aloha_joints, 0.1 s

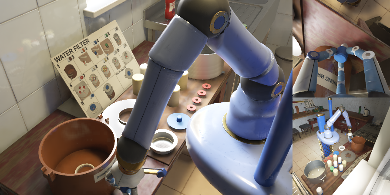R joints -74 39 -3 119 -37 28 5, 251 350 77, 29 -11 -95, -16 97 -16, 30, tips 0 -22 146, 21 11 146, -20 11 146. Torso joints 585. Base. Camera -144 671 805, 54 -57 -62, -73 -68 -1
[-1.299, 0.682, -0.044, 2.079, -0.643, 0.482, 0.096, 0.21, 0.000, -0.022, 0.146, 0.021, 0.011, 0.146, -0.020, 0.011, 0.146, 0.585, 0.000, 0.000, 0.000]

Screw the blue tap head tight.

[-1.299, 0.693, -0.044, 2.053, -0.598, 0.514, 0.141, 0.11, 0.000, -0.008, 0.140, 0.004, 0.004, 0.139, -0.005, 0.001, 0.138, 0.585, 0.000, 0.000, 0.000]
